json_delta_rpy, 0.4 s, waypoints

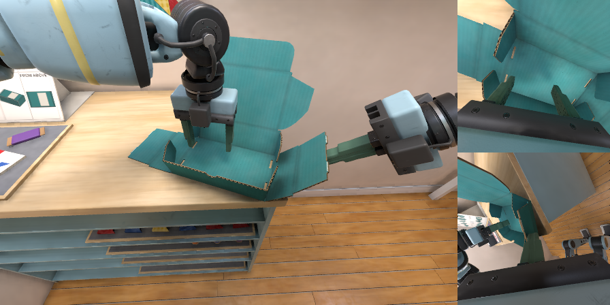R 440 -196 947, 27 65 -71, -26 -66 -71, 0. L 528 23 910, 0 0 -100, -23 -97 0, 75. Base. Head -3 46. Camera 233 -4 1180, 70 -4 -72, -5 -100 0

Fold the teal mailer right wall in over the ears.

{"right": {"position": {"x": -0.2, "y": 0.1, "z": -0.2}}, "left": {"position": {"x": 6.5, "y": 10.6, "z": 27.0}, "rotation": {"roll": -0.1, "pitch": 0.0, "yaw": 22.3}}, "base": {"forward": 0.0, "left": 0.2, "turn_left": 0.0}}
